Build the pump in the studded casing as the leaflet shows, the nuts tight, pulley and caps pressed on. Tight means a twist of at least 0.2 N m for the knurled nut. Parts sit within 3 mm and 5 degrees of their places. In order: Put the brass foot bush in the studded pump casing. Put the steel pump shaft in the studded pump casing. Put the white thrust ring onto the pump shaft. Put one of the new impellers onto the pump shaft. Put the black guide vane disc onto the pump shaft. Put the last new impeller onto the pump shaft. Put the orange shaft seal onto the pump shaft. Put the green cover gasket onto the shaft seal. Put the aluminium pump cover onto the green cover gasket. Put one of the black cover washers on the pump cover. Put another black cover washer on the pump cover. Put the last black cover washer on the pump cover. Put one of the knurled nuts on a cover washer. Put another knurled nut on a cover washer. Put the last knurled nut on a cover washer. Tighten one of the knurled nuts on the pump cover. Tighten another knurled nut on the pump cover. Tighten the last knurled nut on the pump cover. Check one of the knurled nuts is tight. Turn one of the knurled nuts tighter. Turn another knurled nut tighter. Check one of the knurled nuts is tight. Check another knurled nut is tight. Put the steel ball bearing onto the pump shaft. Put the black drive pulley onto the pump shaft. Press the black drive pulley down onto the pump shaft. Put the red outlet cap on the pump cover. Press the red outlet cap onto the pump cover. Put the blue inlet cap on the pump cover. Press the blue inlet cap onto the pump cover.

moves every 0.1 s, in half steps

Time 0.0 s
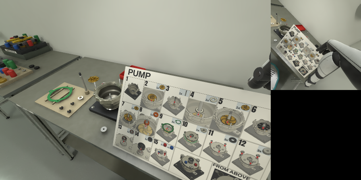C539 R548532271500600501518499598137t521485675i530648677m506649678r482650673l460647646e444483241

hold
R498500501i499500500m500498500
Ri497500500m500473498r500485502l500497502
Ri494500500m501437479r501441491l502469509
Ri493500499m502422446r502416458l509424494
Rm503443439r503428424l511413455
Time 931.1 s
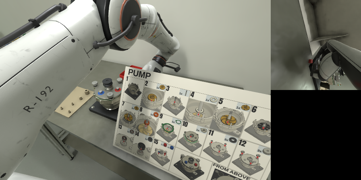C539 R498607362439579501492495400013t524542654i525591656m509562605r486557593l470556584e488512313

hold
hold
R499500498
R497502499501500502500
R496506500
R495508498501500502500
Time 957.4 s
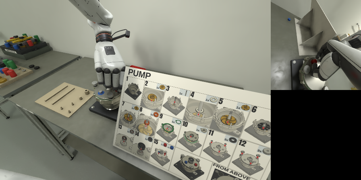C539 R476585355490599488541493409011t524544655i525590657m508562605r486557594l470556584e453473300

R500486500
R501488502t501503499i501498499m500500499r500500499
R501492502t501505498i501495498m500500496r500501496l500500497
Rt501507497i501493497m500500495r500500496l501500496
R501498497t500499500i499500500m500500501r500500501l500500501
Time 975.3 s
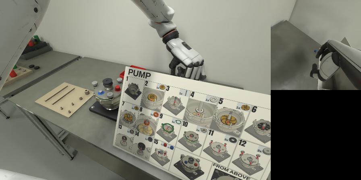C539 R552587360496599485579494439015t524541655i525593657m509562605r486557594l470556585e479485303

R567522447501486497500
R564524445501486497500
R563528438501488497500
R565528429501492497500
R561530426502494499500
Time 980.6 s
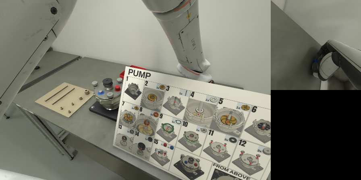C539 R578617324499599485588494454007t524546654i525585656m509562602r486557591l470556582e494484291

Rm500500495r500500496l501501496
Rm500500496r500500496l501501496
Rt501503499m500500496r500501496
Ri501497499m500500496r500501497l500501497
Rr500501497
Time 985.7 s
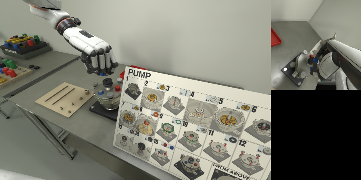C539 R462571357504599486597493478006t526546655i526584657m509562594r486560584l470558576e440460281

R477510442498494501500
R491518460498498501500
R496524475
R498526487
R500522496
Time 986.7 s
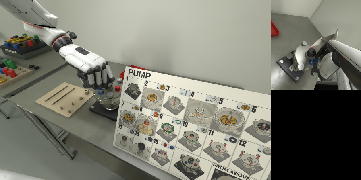C539 R460582350504599485598493480005t524547655i526584657m509562594r486560584l470558576e438459279

R502508499
R502504499
hold
hold
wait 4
R503498496
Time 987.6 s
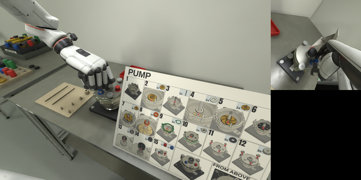C539 R460583350504599485598493480005t524547655i526584657m509562594r486560584l470558576e438459280

hold
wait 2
R500500500
R500502500
R500502500
R502502499
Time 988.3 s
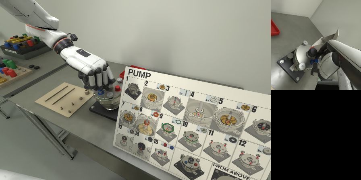C539 R460584350504599485598493480005t524547655i526584657m509562594r486560584l470558576e438459280

R501502497
R501504497
hold
R502502499
hold
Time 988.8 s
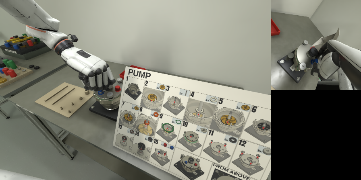C539 R460585350504599485598493480005t524547655i526584657m509562594r486560584l470558576e438460281

R501500497t501503498i500497499
hold
hold
R501500497
R501502497
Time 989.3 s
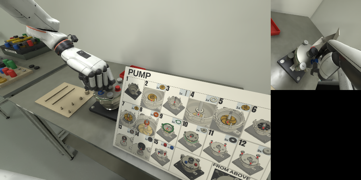C539 R460585350504599485598494480005t525547654i525584657m509562594r486560584l470558576e438460281

R502502499
R502502499
R502502499i500497499
R502502499
R502502499t500503500
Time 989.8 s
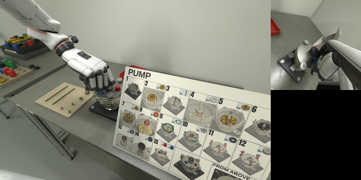C539 R460586350504599485598493480003t525548654i526582656m509562594r486560584l470558576e438460281

hold
hold
Ri501497499
Rt500503499
R500498496
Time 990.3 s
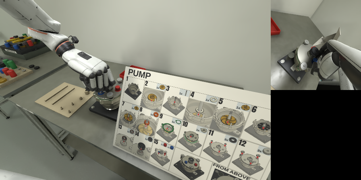C539 R460586350504599485598493480002t525549654i526582656m509562594r486560584l470558576e438460282

Ri500497499
R502498495
R502496495
R499496494t500503499
Rt500502500
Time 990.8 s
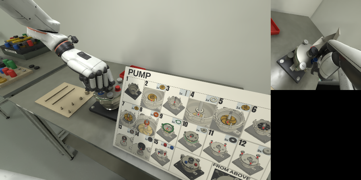C539 R460586349504599485598494480000t525550654i526581656m509562594r486560584l470558576e438460281

R500498496m500500501r500499501l500500501
Rm500500502
Rr500499502
Rt500502499
Ri500498500m500500501l500499501
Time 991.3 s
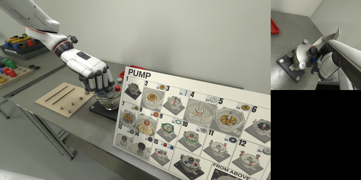C539 R460586349504599485598494480000t525550655i526580656m509562596r486559586l470558577e438460280

R501500497500498500500m500500502r500500501
Rt500501500r500500502l500499502
R502502495500496500500i500499499m500500503
R502502495500494500500r500499502l500500502
R502502495500494500500m500500503r500499502l500500502
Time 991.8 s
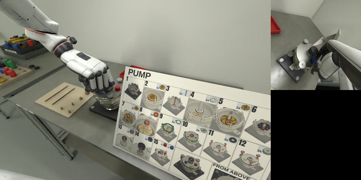C539 R460586349504599485598493483000t525550655i526580656m509562599r486558588l470556579e438459280

R502502495501496502500r500499502
R502502495501496502500t500501500i500500501m500500503r500500502l500499502
R502504495500496500500r500500502
hold
hold
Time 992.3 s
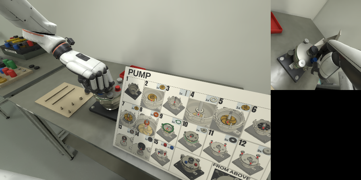C539 R460586348505599485599493487000t525550655i526580657m509561602r486557591l470556582e438459279

Rm500500501l500500501
Rt500500499r500500501
hold
R504500498
R504498498
hold
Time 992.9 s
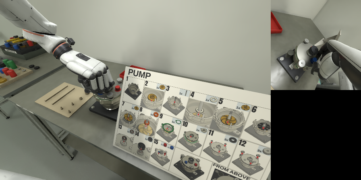C539 R460586348505599485599493487000t525549654i526580657m509561603r486557592l470556583e438459279

R502496499t500500501i500501500
Rt500499500i500502500
Rt500498500i500503500
Rt500497500i499503500
Rt500494500i499508500
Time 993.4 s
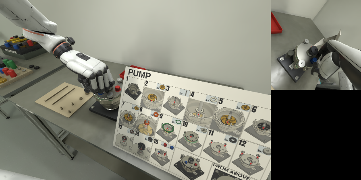C539 R460586349505599485599493487003t524547655i526582656m509561603r486557592l470556583e438459279

Ri499509500m500500501r500500501l500500501
R503500496m500500502
Rt500499500i499505501r500500502l500500501
Ri499504501l500500501
hold
Ri499503501m500500501
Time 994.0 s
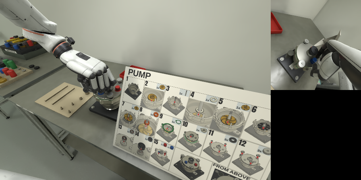C539 R460586349505599485599493487012t524543655i525590656m509561605r486557594l470556584e438459279

R502500499501504502500i499503501
R502500504501508502500
R501500506i499502501
R501500506
Ri500499500
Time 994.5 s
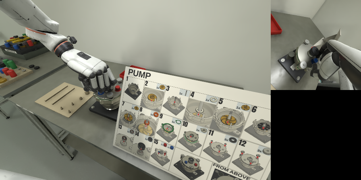C539 R460586350504599485598494483013t524543655i524593657m509561606r486557594l470556584e438460280

R502498499i500498499
hold
hold
R502492499500502500500i500499500
R504486498500506500500
R502484499500512500500
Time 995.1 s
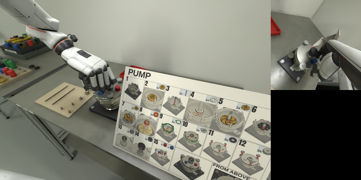C539 R460584350503599485598494480012t524543655i524591657m509561606r486557594l470556584e438459280

R500482500500520500500
R499482503500526500500t500502499i500497499m500500499r500500499l500500499
R499482503500528500500t500502500i500498500m500501500r500499500l500500501
R500484500500518500500t500502499i500497499m500500499r500500499l500500499
R502490499t501507498i501493497m500500496r500500496l500501497
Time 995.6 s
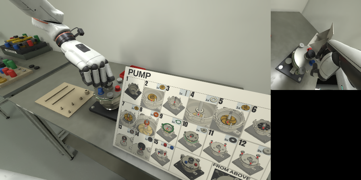C539 R459580351501599485592494461009t524545654i525589656m509562605r486557593l470556584e439461283

R501494497t500500499i500498500m499500500r500501500l500500499
Rt501503499i501496499m500500498r500500498l500500499
Rt499497502i499503502m500500503r500500503l500500502
Rt500500502i500499501l500500502
Rt499503501i500497501
Rt500505500
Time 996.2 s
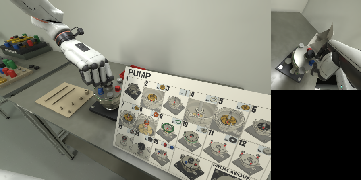C539 R459579351501599485592494462005t525547655i525586657m509561605r486557594l470556585e439461283

Rt500505500i501495500
Rt500504500i500495500
Ri501495500
Rt500503500i501495500
Rt500503500i501495500
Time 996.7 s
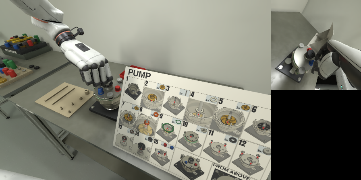C539 R459579351501599485592494462000t524553655i526578657m509561605r486557594l470556585e439461283

Rt500504500i500495500
Rt500504500
R502500499t500504500
R502502499t500502499i500497498r500500499
R503504496t501507496i502491495m500501497r500500497l500500497
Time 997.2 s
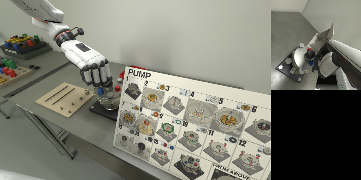C539 R459580351501599485592493462000t524557655i526575658m509561605r486557594l470556585e439461283

R502504495t502514492i503485491m500499495r500500496l501500496
R500504496t503518490i504482489m500500495r500500496
Rm500500495r500500496l501501496
R502502495m500500495r500500496l501501496
R502502495m500500496r500501496
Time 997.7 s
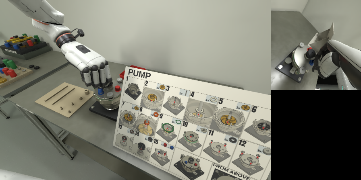C539 R459581351501599485592493462000t524558654i527573656m509562598r486557588l471557579e439461283

Rm500500496r500501496l500501497
R503500496m500500496r500501496l500500497
R502502495m500500496r500501496l500500497
Rm500501496r499501496l500501497
Rr499501497
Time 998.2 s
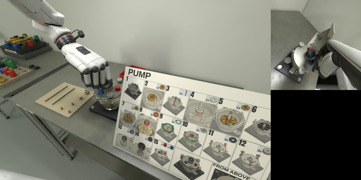C539 R459582350501599485592493462000t524558654i527573656m510562591r486559582l470557574e439461283

Rm500502498r499502498l499501499
Rl499501499
Rr500502499
R501500497
hold
R503502496
R503502496
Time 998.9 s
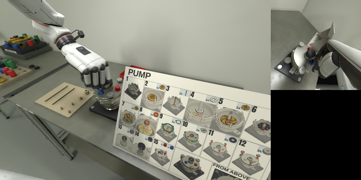C539 R459582350501599485592493462000t524558654i527573656m510564589r486561580l468559572e439461283

R501502497
hold
R501500497
hold
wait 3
R502500499
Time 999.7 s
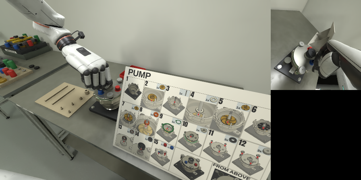C539 R459583350501599485592493462000t524558654i527573656m510564589r486561580l468559572e439461284

R500502500
R500504500
R502504499
R501504497
R501504497t503513493i503488492l501500500
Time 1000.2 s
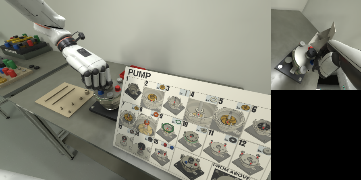C539 R459584350501599485592494462000t524559653i527572655m510564589r486561579l469559572e439462284

R503506496t503514493i503487492
R503510496t503516492i503486491l501500501
R501512497t503516492i503485491
R501514497l500501500
R501516497t503516492l500500499
R502518499
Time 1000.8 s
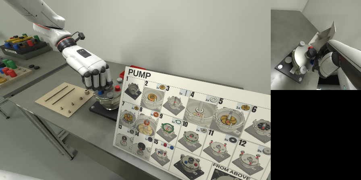C539 R459584350501599486592494461000t524559653i528572655m510564589r486561579l469560572e439462284

R502520499
hold
hold
R502520499
R502522499
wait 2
R501510497t503511496i502490496m500501499r500500499
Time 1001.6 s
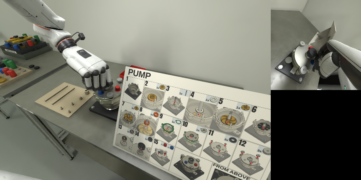C539 R460584350501599487592494461000t523560652i528571654m510564589r486561579l469559572e439462285

R503500496t503507498i501493498
R503492496t502505499i501495499
R502486495t502505499i500496499
R501488497498492501500t502501499i500500499m500498504r500499502l501499502
R502492499498484501500t502500500i500502500m499500507r500497508l501498505
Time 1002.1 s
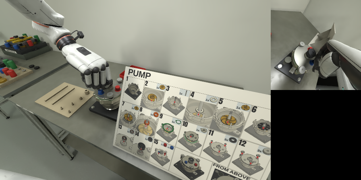C539 R460582350501599485594494466000t523559654i527572655m510563590r486561580l470559573e439461283

R502498499500478500500t502492501i499510501m499497510r500496512l501497510
R501502497502476499500t501486502i498515501m499499513r500498507l500498507
R501506497502480499500t500486501i498515501r500499508l499499507
R499510498500484500500m500500506l499499504
R499510498500490500500
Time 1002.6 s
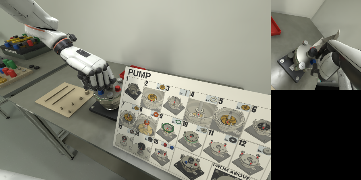C539 R460584350504599485598494484010t524544655i525589657m509562605r486557593l470555584e438459279

R502510499500494500500
R502510499
R501510497
R501508497
R503506496
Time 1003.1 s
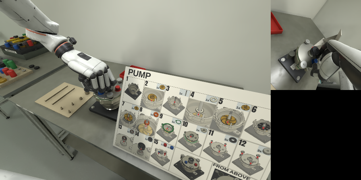C539 R460587350504599485599493485011t524543655i525590657m509562605r486557594l470555584e438460281

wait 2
Rt500503500i500498500
R502502499t501505499i500498499m500500499r500500499l501501499
Rm500500496r500500496l501501497
R502502499i500498499m500500495l501501496
Rm500500495r500500496
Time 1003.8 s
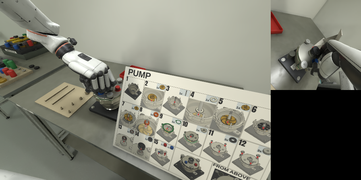C539 R460587350504599485599493485006t525548654i525588656m509562602r486557591l470556582e438460281

R501500497m500500496r500501497l500501497
R501500497r500501497
Rt500501500m500501498r500501497
Ri500499500l500500499
hold
Rt500502499
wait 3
R503496496
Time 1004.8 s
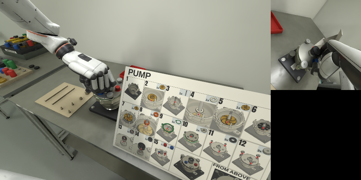C539 R460588350504599485599493485005t525548654i525586656m509563597r486558586l470557578e438460281

Ri500499500
R502494499
R502494499
R502492499
R501494497
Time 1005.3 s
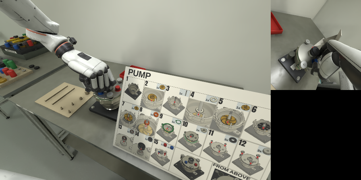C539 R460586350504599485599493485005t525548654i525586656m509563597r486558586l470557578e438460281

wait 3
Rt500501500
Rt500499500i500501500
Rt500498500i500502500
Rt500497500i500503500
Ri500502500
Rt500498500m500500503r500500503l500499502
Rm500499506r500498504l500498503
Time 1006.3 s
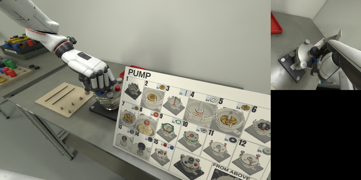C539 R460586350504599485599493485009t525546654i525588656m509563598r486558586l470557578e438460280

R502496499t500498500i500501500m500499506r500499506l500499505
R502492499m500500503r500499505l500500504
R503486496m500500503l500500503
R503482496r500500502
R500478496t500499500i500501500
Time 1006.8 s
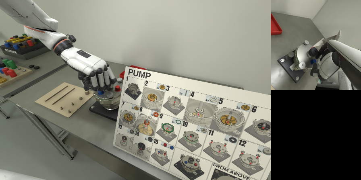C539 R460584350504599485599494485011t525544654i525590656m509561605r486557593l470555584e438459279

R500472496
R499466494t500497500i499503500
R495456496t499492500i498508500
R492448497t499497500i499502500
R487450500t499494501i499505500
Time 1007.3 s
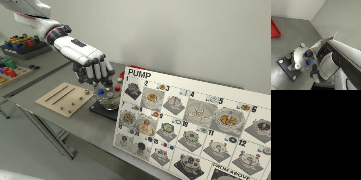C539 R459573349504599486599494485020t524538654i524596656m509562605r486557594l470555584e439456273

R483460502t500498501i500501500
R481468503500500500500t499493502i499507502
R478472505t500498501i500501500
R473474505t499495503i499505503
R471474506t499498502i500502500
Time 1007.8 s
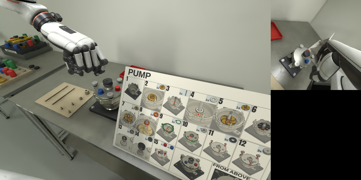C539 R453564351504599486599493485027t523533656i523600658m509562605r486557594l470555584e438455270

R470476507t497494509i498508510
R467478506i499503505
R462478508t497495510i499507513
R458480510t501497506i500501504
R460482509t500496507i500506511
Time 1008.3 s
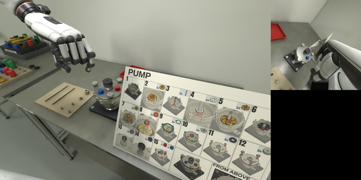C539 R442558353505599486599493485039t520525669i522609671m509562605r486557594l470555584e435456272

R465486507t502499502i499500500
R473490505t501498504i500505506
R482494505t500490505i500509503
R492496502t495484504i500516504
R499498498t497481502i500516501
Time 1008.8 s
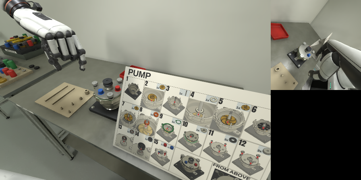C539 R435556355505599485599493485055t520514676i521620678m509562605r486557594l470555584e433457274

Rt502481500i500517500
Rt504481500i500517500
Rt503484500i501515499
Rt500488499i501510498
hold
